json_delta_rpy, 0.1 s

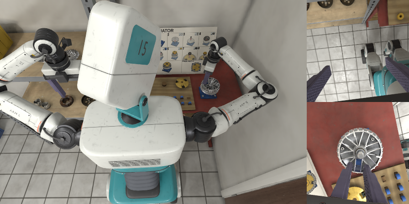R 455 -392 110, 0 0 -100, -89 46 0, 26. L 231 240 331, 0 0 -100, 0 -100 0, 128. Base. Camera -215 -67 912, 55 0 -83, -4 -100 -2

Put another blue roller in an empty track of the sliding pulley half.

{"right": {"position": {"x": -3.0, "y": 2.7, "z": 5.0}, "rotation": {"roll": 0.0, "pitch": 0.0, "yaw": 1.0}}}
